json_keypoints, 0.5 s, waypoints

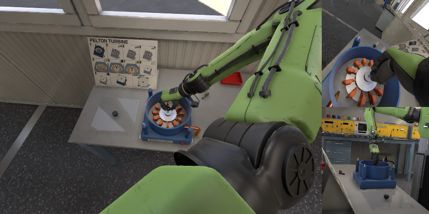R 372 -293 155, 0 0 -100, 77 64 0, 13, tips 15 31 124, 23 60 125, 5 59 125, -10 43 56. Base. Head -37 57. Camera 106 -43 729, 43 -33 -84, -61 -80 0
{"arm": {"points": [371.9, -293.3, 274.6, 359.4, -303.4, 154.5, 384.6, -282.4, 154.6], "thumb": [14.7, 31.3, 124.0], "index": [23.2, 59.5, 125.4], "middle": [5.5, 58.7, 124.6], "ring": [-10.0, 43.3, 56.0]}, "base": [0.0, 0.0, 0.000], "head": [-0.651, 1.001]}

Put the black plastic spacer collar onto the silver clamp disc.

{"arm": {"points": [372.1, -292.8, 270.8, 364.7, -298.9, 150.8, 380.4, -285.8, 150.9], "thumb": [15.7, 43.3, 121.0], "index": [21.6, 50.5, 122.4], "middle": [6.5, 52.7, 122.6]}, "base": [0.1, 0.0, 0.000]}
